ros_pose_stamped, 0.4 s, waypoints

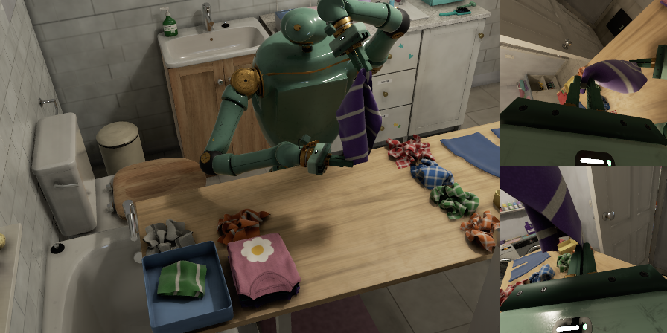R 567 -26 240, 61 79 6, 79 -61 -1, 2. L 518 27 529, 69 25 -68, -54 -46 -71, 13. Base. Camera 1736 -584 1243, -77 16 -62, 26 96 -7
right_pose: {position: {x: 0.5674, y: -0.0262, z: 0.2403}, orientation: {x: -0.616, y: -0.301, z: -0.653, w: 0.323}}
right_gripper: {position: 0.0020}
left_pose: {position: {x: 0.5178, y: 0.0274, z: 0.5294}, orientation: {x: -0.811, y: 0.430, z: -0.267, w: 0.294}}
left_gripper: {position: 0.0132}
base: {forward: 0.0000, left: 0.0000, turn_left: 0.000}

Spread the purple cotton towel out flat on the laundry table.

right_pose: {position: {x: 0.5674, y: -0.0424, z: 0.2581}, orientation: {x: -0.639, y: -0.378, z: -0.610, w: 0.276}}
right_gripper: {position: 0.0030}
left_pose: {position: {x: 0.5157, y: 0.0414, z: 0.5174}, orientation: {x: -0.807, y: 0.450, z: -0.270, w: 0.269}}
left_gripper: {position: 0.0095}
base: {forward: 0.0001, left: 0.0000, turn_left: 0.000}
